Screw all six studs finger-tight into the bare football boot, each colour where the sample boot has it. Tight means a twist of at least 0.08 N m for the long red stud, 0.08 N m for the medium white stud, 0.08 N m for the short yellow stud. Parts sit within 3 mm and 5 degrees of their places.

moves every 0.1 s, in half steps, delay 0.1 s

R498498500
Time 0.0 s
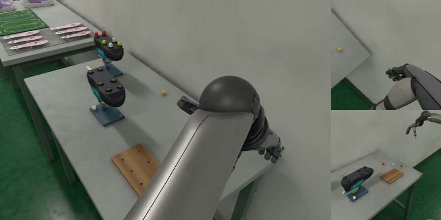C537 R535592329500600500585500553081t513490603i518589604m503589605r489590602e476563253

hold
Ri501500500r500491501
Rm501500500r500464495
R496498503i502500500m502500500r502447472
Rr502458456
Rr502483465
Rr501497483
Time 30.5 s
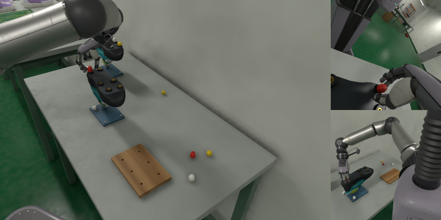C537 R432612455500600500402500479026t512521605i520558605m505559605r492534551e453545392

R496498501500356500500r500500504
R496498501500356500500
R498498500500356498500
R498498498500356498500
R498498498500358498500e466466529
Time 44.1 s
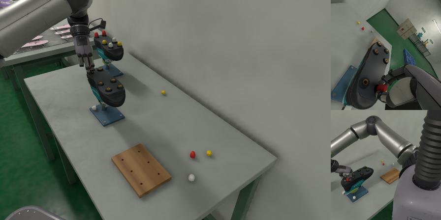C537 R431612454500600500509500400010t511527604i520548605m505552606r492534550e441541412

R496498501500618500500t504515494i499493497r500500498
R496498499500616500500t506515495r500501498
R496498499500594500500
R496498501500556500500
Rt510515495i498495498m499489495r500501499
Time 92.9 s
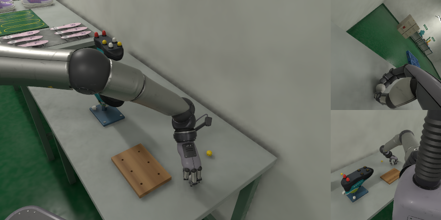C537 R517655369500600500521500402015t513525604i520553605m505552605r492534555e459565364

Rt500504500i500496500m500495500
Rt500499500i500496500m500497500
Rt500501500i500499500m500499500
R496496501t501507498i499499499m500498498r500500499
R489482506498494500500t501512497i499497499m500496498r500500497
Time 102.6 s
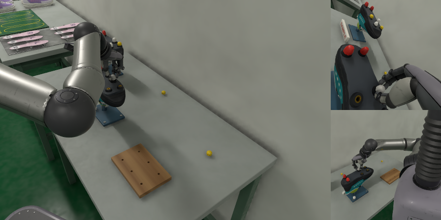C537 R455611440500600501548499588014t512523604i520549606m505550606r491533556e453576345

R496500501498534500500t500502499i500499499m500498499
R498500498498576500500t501508498i499497498m500494498r500501498
R498498500498610500500t501510498i498496498m500493498r500500497e527358581
R498498500500628498500t501510497i498494498m500493497
R498498500500636498500t501512497i498492498m499492497r500500498
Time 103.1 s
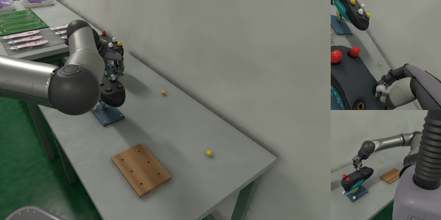C537 R455611440500600500583500556011t513526604i520549605m506549605r491534553e457555357

R498498500502640498500t501513496i499492497r500500498
R496498501502642498500t501514496i499492497r500500498
R496498501500644498500r500500498
R496498501500644498500t501514495m500493496r500500498
R496498501500642500500r500501498e473486584
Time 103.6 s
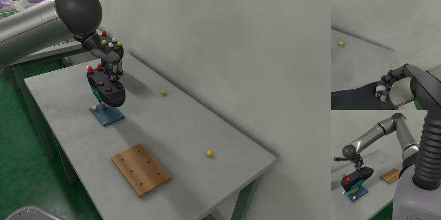C537 R454611440501600499582499443009t512527604i521547605m505549605r491534550e452539387

R496498501500642500500
R496498501500642500500
R496498501500644500500m500491496r500501498
R496498501500642500500
R496498501500642500500
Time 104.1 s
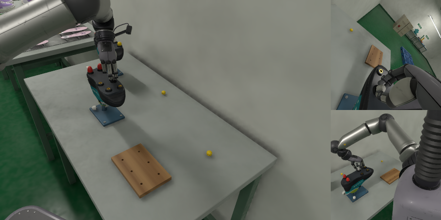C537 R454611440500600499496499400009t512527603i521548605m505549605r491535548e450541396

R496498503500642500500
R496498503500642500500
R498498502500642500500
R498498500500644500500
R498498500500644500500
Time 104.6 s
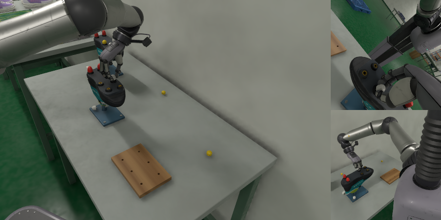C537 R454611441499600500405499469009t513528603i521548605m505549605r491535547e455545384

R498498500500644500500
R498498500500642500500e510550363
R498498502502624500500t500507498i498495498m500495498
R496500503502584500500t500501500i500499500m500499500
R496500503502522500500t500499500i500501500m500501500
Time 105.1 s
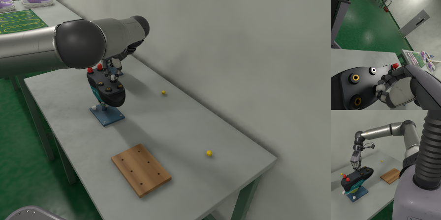C537 R455611441499600500422499563010t513527604i521549605m505550605r491535547e457555358

R498502502500448500500t500498500i500502500m500503500
R498500502500394500500t501497500i500504500m500504500
R497500505500366500500t500495500i500508499m500507499r500499502
R494500503500358502500t500497500i500508499m500507499r500499504
R494498501500356502500t500498501i499505500m500504500r500499505
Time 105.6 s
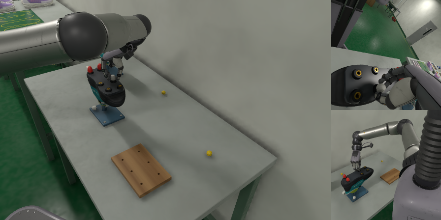C537 R454611441499600499400499497023t513522604i521557605m505557605r491535549e456547377

R494498501500356500500t500499501r500499505
R496498501500356500500i499499500r500500504
R498498500500356500500t500499500m500499500
R498498500500356500500r500500502
R498498500500358500500
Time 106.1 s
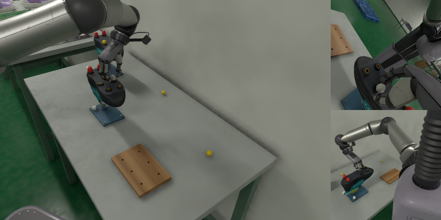C537 R453612441499600499459499409025t512521604i520558605m505558605r491534555e451543395

R498498500500358500500e479460509
R498496498500358500500
R498496498500356500500
R498496498500356500500
R498498498500358500500
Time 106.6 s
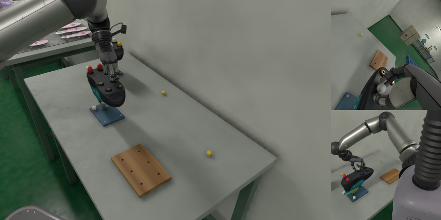C537 R454611440500600499555499416025t512520604i520558605m505558605r491534556e449536392

R498498500500358500500
R496498501500358500500
R496498501500358500500e533550368
R498498498502358500500
R498498498502366498500
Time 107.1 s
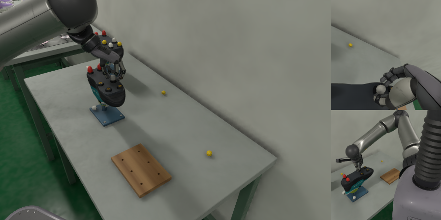C537 R455611439500600500597500522025t512520604i520558605m505558605r491534556e455542367

R496500503502382498500
R493500505502398498500e490686409
R495502505500414498500t500505500i500497500m500495500e479654438
R502502500500438498500
R502500498500462498500t500505500i500497500m500495500e487538478
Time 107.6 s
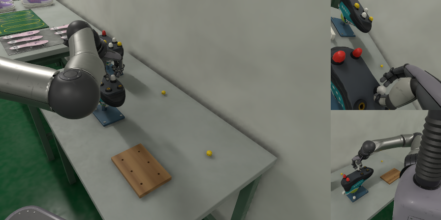C537 R454611440500600501558499581021t512523604i520556605m505555605r491534556e453574346

Rt500504500i500496500m500495500
R498500500500494500500t500499500m500495500
Ri500496501m500499500
Ri500496501
Ri500495500
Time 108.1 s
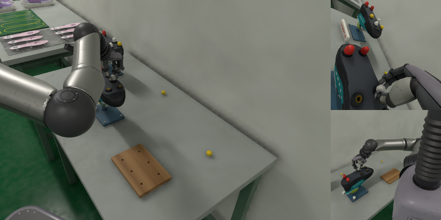C537 R455611440500600501548499588015t513524605i520551606m505551606r491534556e453576345

R498498500500512500500i500493500
R498498500498552500500t500501500i500495500m500499500
R498498500498592500500t501508498i499496498m500496498r500500499
R498500500498620500500t501514496i498493496m500493497r500500497e525346597
R498500500500630498500t502517494i497491495m499491496
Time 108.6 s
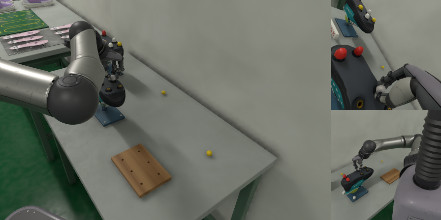C537 R455611440500600500582500558010t513526604i521548606m505550605r491534554e456559354

R498498500502636498500t501515495m499492497r500500498
R498498500502642498500t501515495r500500498
R498498500500644498500r500500498
R498498500500644498500r500500498
R496498501500642498500
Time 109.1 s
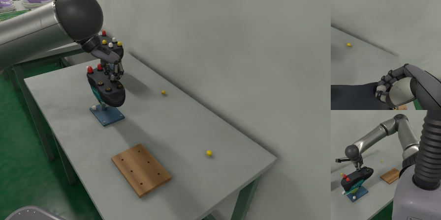C537 R454612440500600499594499465009t512527604i520547605m505549605r491534551e453540384

R496498499500642498500i498491497r500501498e472486578
R496498499500642500500e474488562
R496496501500644500500
R494498501502644500500r500501498
R494498501500642500500
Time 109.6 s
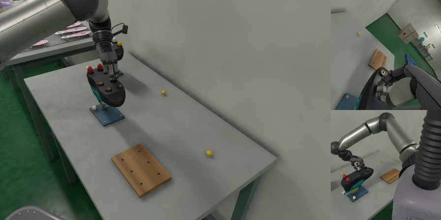C537 R454612440500600499498499400009t512528604i520548606m505550605r491535548e449540397

R494498501500642500500
R494498503500642500500
R496498501500642500500e530526435
R496498503502642500500
R496498503502644500500
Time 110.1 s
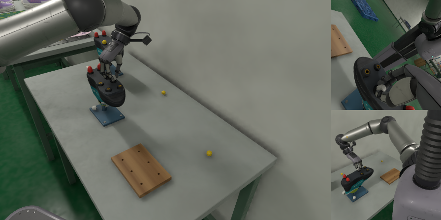C537 R454612441500600499410499457009t513528604i520548606m505550605r491536547e454545387

R496498503502644500500
R498498502502644500500
R498498502502640500500t500512496i498491497
R496498503502610502500t500505499i499496499m500497499
R496498503504566501500t500499500i499500500m500500499
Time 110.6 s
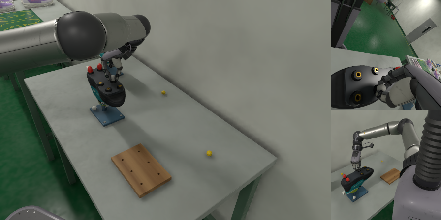C537 R455611440500600499414500551009t512528604i521548606m505550605r491536547e457552360

R498500502502492500500t501498500i500502500m500502500
R500500502500424498500t501497500i500503500m500503500
R499500504500376500500t500496500i500503499m500503500
R495500505500358502500t500495500i500508498m500505499r500499503
R494500503500356502500t500497500i499508498m501506499r500498505
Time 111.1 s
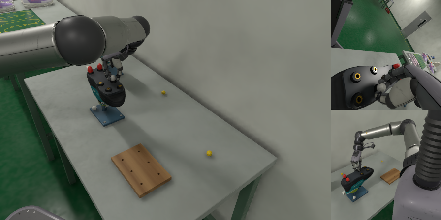C537 R455612441500600499401500510020t513523604i521554605m504555605r491535548e456546374

R494498501500356502500i499506500m501503500r500498505
R494498501500356500500i499501501r500499505
R496498501500356500500
R498498500500358500500i500498500
R498498498500358500500t500499501
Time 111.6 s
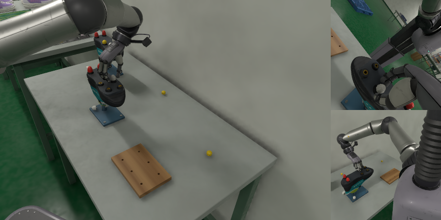C537 R454612441499600499438499421025t513521604i520559606m505559605r491533555e451543394

R498498498500358500500
R498496498500356500500
R498496500500358500500
R498498500500358498500
R498498500500358498500
